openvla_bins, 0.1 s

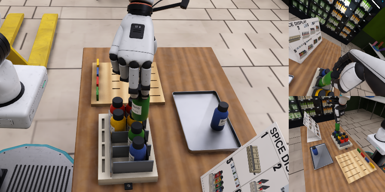R -8 -22 828, -4 76 65, -13 64 -75, 25, tips 21 42 176, 34 89 178, 8 87 177, -15 61 79, -31 59 72. Base. Camera 1644, 6 -76 -65

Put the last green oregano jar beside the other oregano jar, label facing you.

121 128 126 127 138 137 19 128 128 128 128 128 128 128 128 128 128 128 128 128 128 128 128 128 128
